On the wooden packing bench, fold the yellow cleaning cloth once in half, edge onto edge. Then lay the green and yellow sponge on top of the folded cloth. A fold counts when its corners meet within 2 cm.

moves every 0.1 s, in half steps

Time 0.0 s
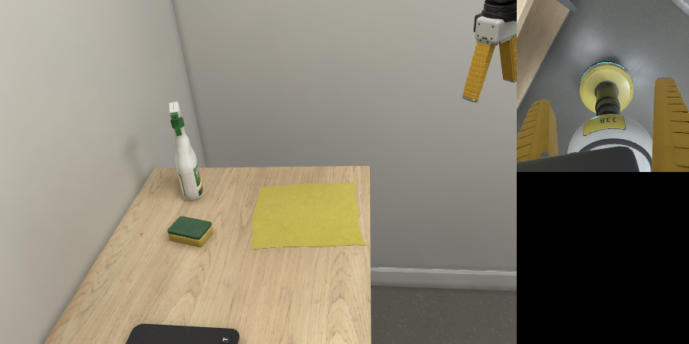C532 R616630510500600500582500558111e667533418

R500500500500500500460
R487508505500504500460
R471518511500508500460
R448534519500514500500
R429544525500518500460
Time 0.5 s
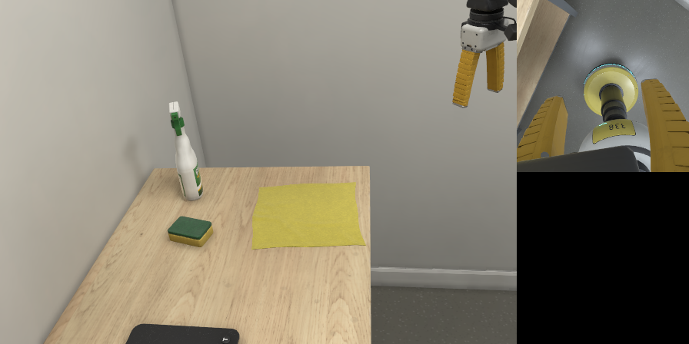C532 R608635513501600500586499551075e664532424

R419552530500522502462
R414554534500522502500
R412556534500524502500
R414554532500524502500
R414554532500522502500
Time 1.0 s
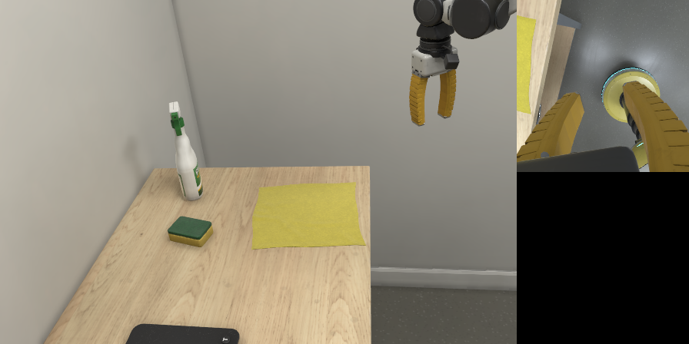C532 R586649521501600500595499532050e648533446

R412554532500522502500
R412556534500524502500
R412556534502524502500
R412554532502524502500
R414554532500522502500
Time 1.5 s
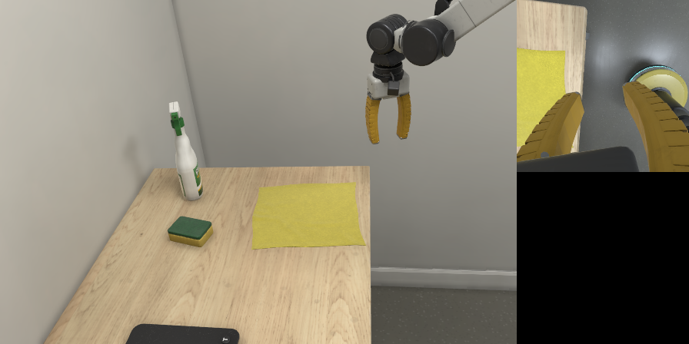C532 R563664530501600500599499511050e628542464

R417556530500524502500
R423556529500528502500
R433558524502524502500
R442564522502514502500
R454570518502506502500
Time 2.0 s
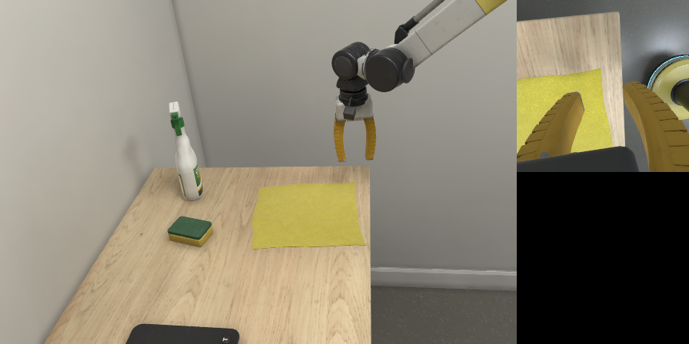C532 R544680536501600500600499492050e611556476

R465576513
R475568510
R485556507
R492536503
R498514500
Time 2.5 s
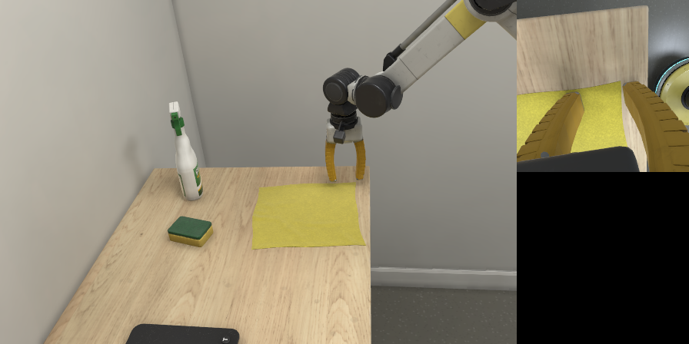C532 R539695538500600500600500492050e603567482

hold
hold
R502502502498500500478
R508512503
R514520505
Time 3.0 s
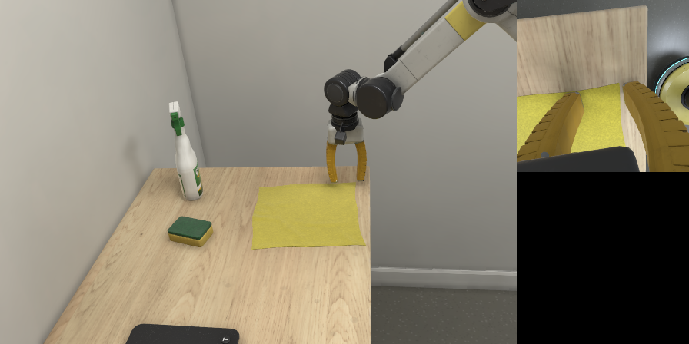C532 R541696538500600500600500492050e603567483

R510516503
hold
hold
hold
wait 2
R500502500
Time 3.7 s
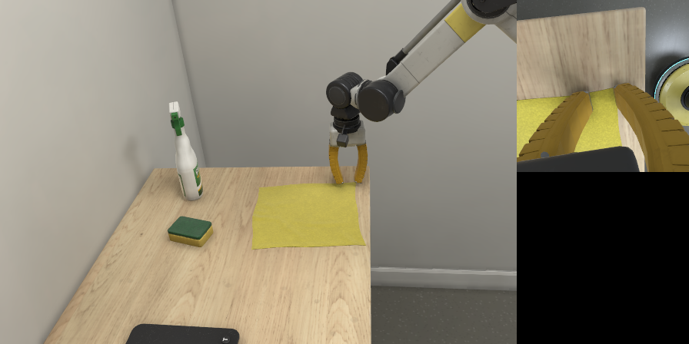C532 R541698539500600500600500492029e603568484

R502506500
R502510500502500498500
R500512500
R498514500500500500500
R500512500
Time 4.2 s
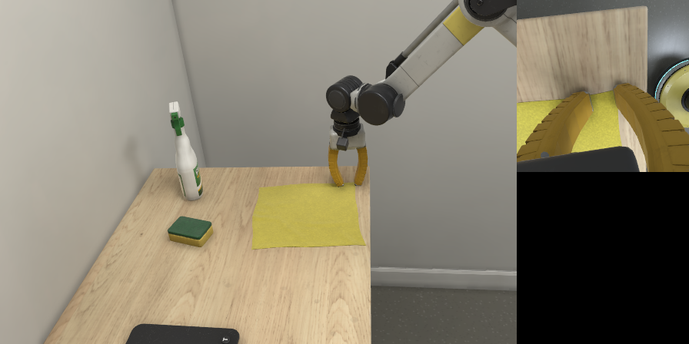C532 R541700539500600500600500492028e602569484

R502498500
hold
R500500500500500498497
R500502500500500500509
R500502500500500500500
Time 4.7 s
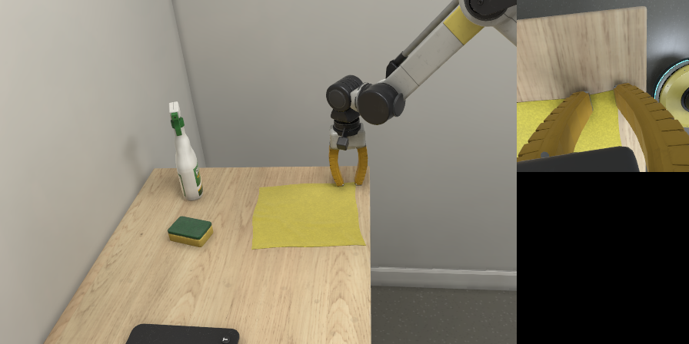C532 R542699539500600500600500492029e602569484

R500500500
R500502500
R500504500
R500506500
hold
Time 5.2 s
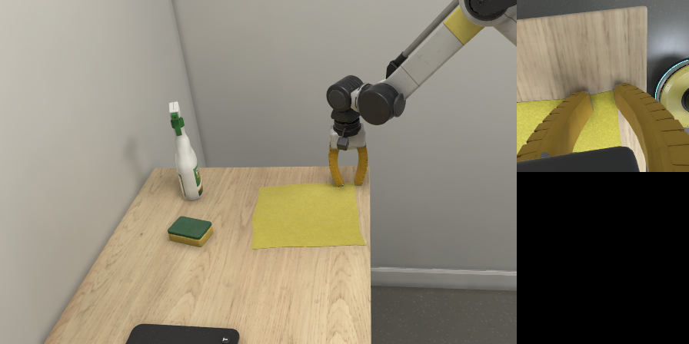C532 R541699539500600500600500492028e602569484

hold
R500506500500500498490
hold
R500508500
hold
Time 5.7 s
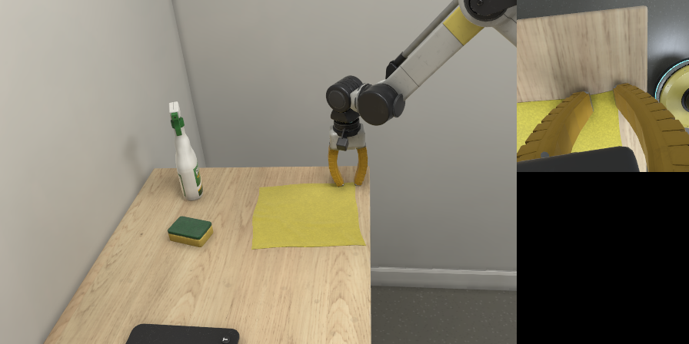C532 R541700539500600501600500492026e602569484

hold
R502506500500500500490
R502506500500500500490
R502506500500500500494
R500504502498500498494
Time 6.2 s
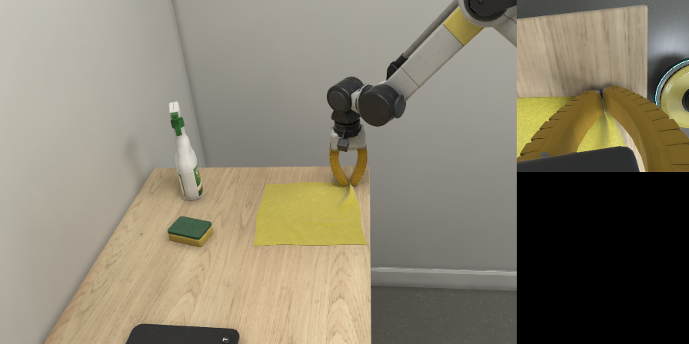C532 R542700539500600500600500492002e602569484

hold
R500504500500500500500
hold
hold
hold
hold
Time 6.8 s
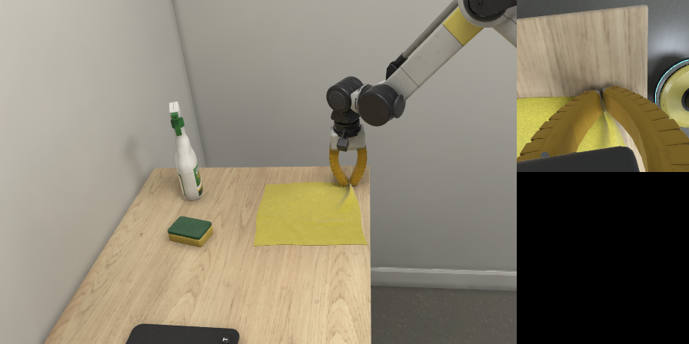C532 R541700539500600500600500492002e602570484

R498486502
R492466501
R480446502
R465436505
R449438507
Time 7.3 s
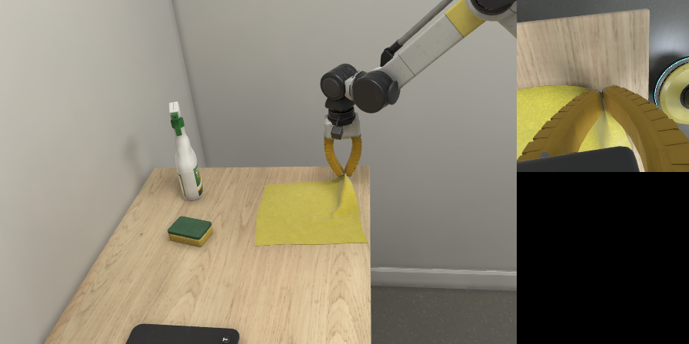C532 R537690539500600500600499492002e603566481

R439448508
R429460509
R425470511
R431482509
R445490507
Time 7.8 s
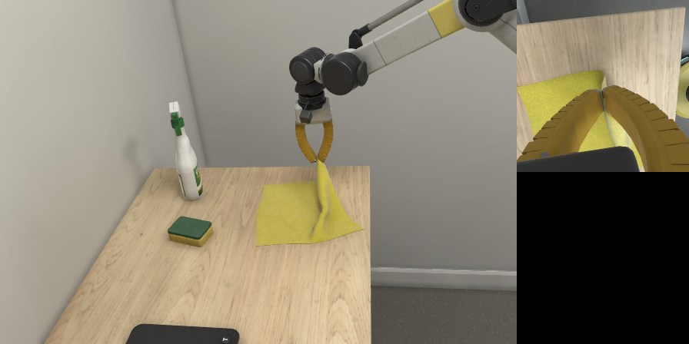C532 R520680542501600500600499492002e597571481

R469496505
hold
hold
hold
hold
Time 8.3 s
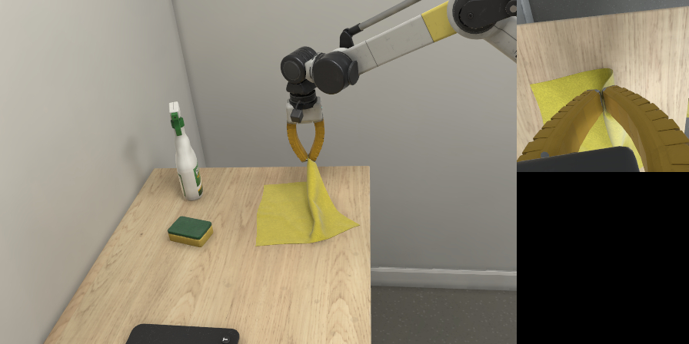C532 R516680542500600500600500492002e596573481

hold
hold
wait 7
R483502510
R462506520500498502500
R442518520
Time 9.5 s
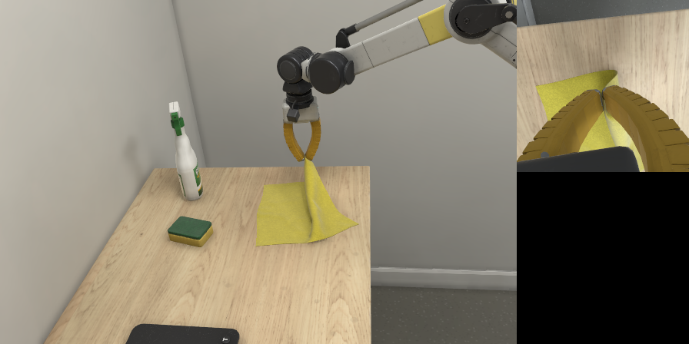C532 R512680544500600500600500492002e594577482

R432532517
R434544514
R444552513
R463552508
R476548504
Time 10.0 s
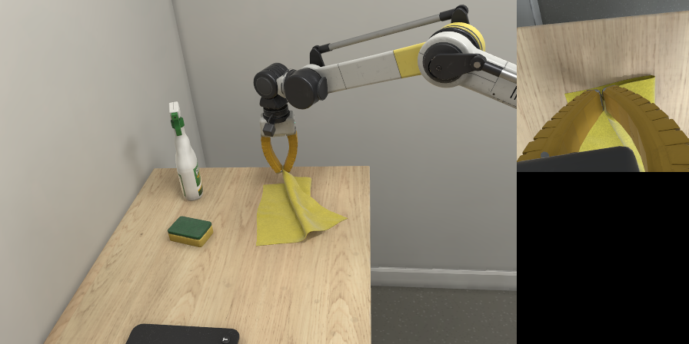C532 R498691548500600500600500493002e585598486

R486542503
R494536501
R498522500
hold
hold
